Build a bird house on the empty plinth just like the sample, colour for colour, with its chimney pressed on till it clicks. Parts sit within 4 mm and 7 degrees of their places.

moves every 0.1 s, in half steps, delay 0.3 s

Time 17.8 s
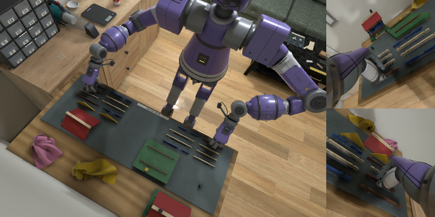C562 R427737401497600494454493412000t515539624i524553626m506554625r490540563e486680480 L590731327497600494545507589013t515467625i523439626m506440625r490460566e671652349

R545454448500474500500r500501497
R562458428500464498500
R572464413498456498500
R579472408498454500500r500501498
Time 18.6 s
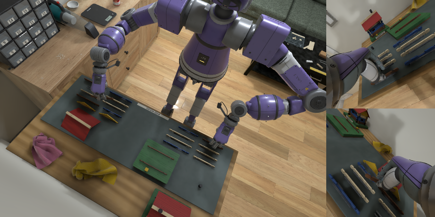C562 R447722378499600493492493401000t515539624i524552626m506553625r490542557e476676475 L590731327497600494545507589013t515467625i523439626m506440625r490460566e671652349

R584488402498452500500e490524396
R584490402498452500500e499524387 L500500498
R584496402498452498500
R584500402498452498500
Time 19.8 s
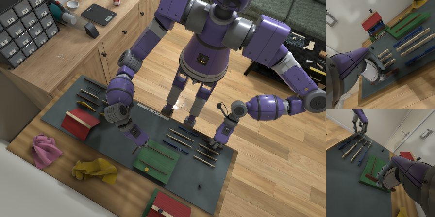C562 R499721318506600496582493443000t515539624i524552626m506553625r490542556e479681406 L590731326497600494545507589013t515467625i523439626m506440625r490460566e671652349

R507516491
hold
R500504500
hold
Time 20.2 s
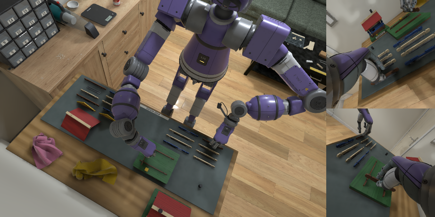C562 R506725310507600497589492455000t515539624i524552626m506553625r490542556e487677392 L590732327497600494545507589013t515467625i523439626m506440625r490460566e671652349

hold
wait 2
R500502502500502500500
R499506504500506498500
R499508504499508496500
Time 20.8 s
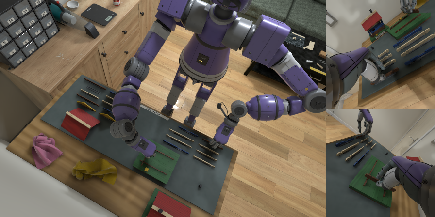C562 R506726310507600496589492455000t515539624i524552626m506553625r490542556e487677392 L590731327497600494545507589013t515467625i523439626m506440625r490460566e671652349

R499510504499506496500
R500510502
R500510502
R502510500
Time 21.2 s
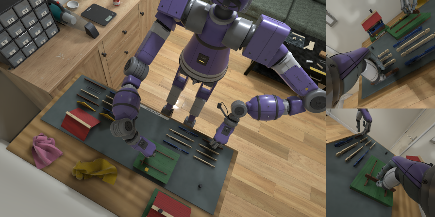C562 R506727310508600496587491452000t515539624i524552626m506553625r490542556e487679393 L590732327497600494545507589013t515467625i523439626m506440625r490460566e671652349

R502510500
R500512500
R500512500
R500508500
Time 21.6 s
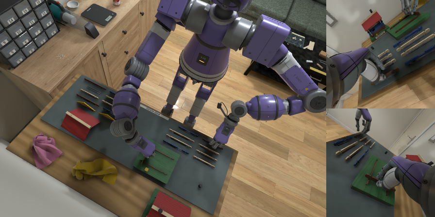C562 R506729311509599495586490451000t515539624i524552626m506553625r490542556e488679394 L590731327497600494545507589013t515467625i523439626m506440625r490460566e671652349

R500508500
hold
hold
hold
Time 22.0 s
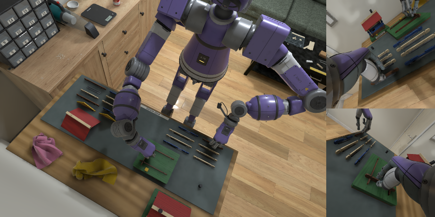C562 R506731311509599495586490451000t515538624i524552626m506553625r490542556e488680394 L590731327497600494545507589013t515467625i523439626m506440625r490460566e671652349

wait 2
R500502500t501506498i499497499m500498499 L498506500
R500500500t501500500i500499500m500499500 L498512500
Rt500499500i500501500m500501500 L496520501
R500498500t500499500i500502500m500502500 L496524501t500496500i500504500m500502501
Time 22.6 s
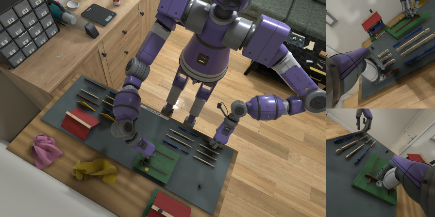C562 R506732311509599495586490451000t515538624i524552626m506553625r490542556e488680394 L590732327497600494545507589013t515467625i523439626m506440625r490460566e671652349

R500492500t500498500i500503500m500503500 L498522500t500494500i500506500m500504501
R500484500t500498500i500503500m500503500 L500516500t500494500i500506500m500505500
R498470502500502500500t500493500i500509500m500507500r500499504 L500508500t500495500i500507500m500506500
R493458507500504500500t500499500i500504500m500502500r500499505 Lm500506500
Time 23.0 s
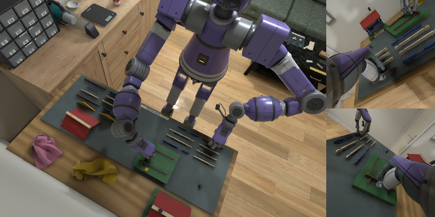C562 R506731311509599495586490451003t515536624i524554626m506555625r490542556e488680394 L589736327497600494545507589009t515465625i524441626m506440626r490460566e670655348

R483454522500510500500t500499500i500503500m500502500r500499505 Lt500496499i500503498m500501499
R468458540500516500500r500499506 Lt501491497i499504498m500502498r500500499
R451472562500526500500 Lt502485495i498506497m500504497r500500497
R437488580500534498500r500500503 Lt502485494i498507497m500505497
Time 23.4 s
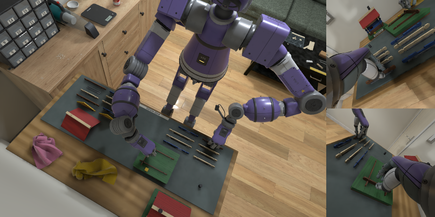C562 R505724312509599495585490449013t515532624i524561626m506560625r490541560e486679395 L589737327497600494545507589001t515462625i524446627m506446627r490460566e669656349

R427502593502540498500 L500496500498500502500i498508497m499506497r500500497
R422508598502542500500r500500501 L498488500r500500497
R422512600500544500500 L494476497500504500500t501487495
R422512600500544500500 L487466492500510500500r500500497
